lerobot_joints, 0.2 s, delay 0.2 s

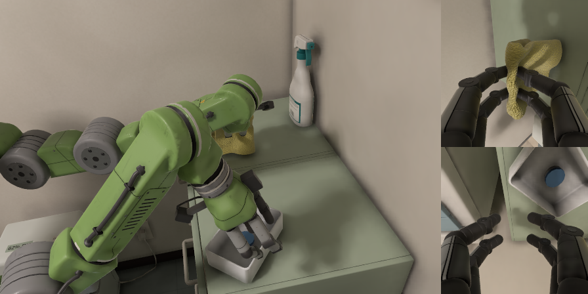R joints -11 23 69 43 120 140 45, 658 -113 93, 42 -1 -91, 4 100 0, 37, tips 18 -26 147, 18 26 147, -18 26 146, -18 -26 147. L joints -11 50 35 27 3 -143 134, 677 275 88, 4 76 -65, -3 -65 -76, 3, tips 18 8 145, 18 -12 146, -18 -10 147, -18 9 145. Torso joints 535. Camera 583 -473 556, 6 80 -59, 98 -15 -11
{"right_j1.pos": -10.7, "right_j2.pos": 22.6, "right_j3.pos": 68.7, "right_j4.pos": 42.7, "right_j5.pos": 120.1, "right_j6.pos": 140.4, "right_j7.pos": 45.4, "right_grip.pos": 29, "right_thumb_x.pos": 18.2, "right_thumb_y.pos": -26.4, "right_thumb_z.pos": 146.6, "right_index_x.pos": 18.4, "right_index_y.pos": 26.3, "right_index_z.pos": 146.7, "right_middle_x.pos": -18.4, "right_middle_y.pos": 26.5, "right_middle_z.pos": 146.4, "right_ring_x.pos": -18.4, "right_ring_y.pos": -26.2, "right_ring_z.pos": 146.6, "left_j1.pos": -11.1, "left_j2.pos": 50.3, "left_j3.pos": 35.5, "left_j4.pos": 26.9, "left_j5.pos": 2.6, "left_j6.pos": -143.1, "left_j7.pos": 133.7, "left_grip.pos": 3, "left_thumb_x.pos": 18.5, "left_thumb_y.pos": 7.6, "left_thumb_z.pos": 144.8, "left_index_x.pos": 18.4, "left_index_y.pos": -11.7, "left_index_z.pos": 146.4, "left_middle_x.pos": -18.4, "left_middle_y.pos": -10.1, "left_middle_z.pos": 146.6, "left_ring_x.pos": -18.4, "left_ring_y.pos": 9.0, "left_ring_z.pos": 145.1, "t1.pos": 534.6}

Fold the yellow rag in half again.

{"right_j1.pos": -10.7, "right_j2.pos": 22.6, "right_j3.pos": 68.7, "right_j4.pos": 42.7, "right_j5.pos": 120.1, "right_j6.pos": 140.4, "right_j7.pos": 45.4, "right_grip.pos": 29, "right_thumb_x.pos": 18.2, "right_thumb_y.pos": -26.3, "right_thumb_z.pos": 146.1, "right_index_x.pos": 18.4, "right_index_y.pos": 26.9, "right_index_z.pos": 146.5, "right_middle_x.pos": -18.4, "right_middle_y.pos": 26.6, "right_middle_z.pos": 146.4, "right_ring_x.pos": -18.4, "right_ring_y.pos": -25.9, "right_ring_z.pos": 146.5, "left_j1.pos": -14.6, "left_j2.pos": 51.6, "left_j3.pos": 33.9, "left_j4.pos": 23.8, "left_j5.pos": 4.1, "left_j6.pos": -144.6, "left_j7.pos": 139.7, "left_grip.pos": 0, "left_thumb_x.pos": 18.4, "left_thumb_y.pos": -18.6, "left_thumb_z.pos": 128.8, "left_index_x.pos": 18.4, "left_index_y.pos": 27.9, "left_index_z.pos": 118.9, "left_middle_x.pos": -18.4, "left_middle_y.pos": 30.0, "left_middle_z.pos": 118.7, "left_ring_x.pos": -18.4, "left_ring_y.pos": -28.9, "left_ring_z.pos": 119.1, "t1.pos": 534.6}
